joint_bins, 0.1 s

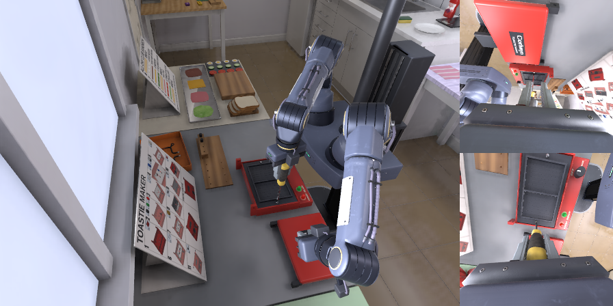R joints -67 68 -24 50 10 81 126, 379 264 1016, 0 -2 -100, -97 -25 1, 29. L joints 28 39 -41 63 36 108 27, 387 484 1007, 0 -70 -71, 100 0 0, 18. Torso joints 524. Base. Camera 662 840 1691, -14 -71 -69, -98 20 -1

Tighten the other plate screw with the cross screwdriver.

128 128 128 128 128 128 128 1 128 128 128 128 128 128 128 42 128 128 128 128
